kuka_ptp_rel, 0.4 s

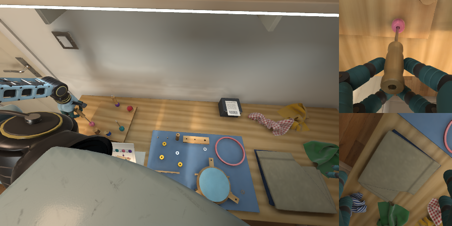R joints 86 94 -88 113 90 -88 -41, 378 -439 333, 0 0 -100, 50 87 0, 112, tips 19 -66 131, 19 66 131, -19 66 131, -19 -66 131. L joints 59 110 -104 95 78 -45 15, 202 666 175, -3 26 -96, -94 -34 -6, 17, tips 18 15 131, 19 -18 130, -19 -6 130, -19 6 130. Torso joints 854. Base. Head 29 57. Camera 113 34 761, 47 26 -84, 48 -88 0

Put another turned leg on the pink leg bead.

L: PTP_REL {A1 -0.22, A2 -0.52, A3 -0.51, A4 -0.59, A5 0.09, A6 0.73, A7 0.08}
L: GRIP(2.8)
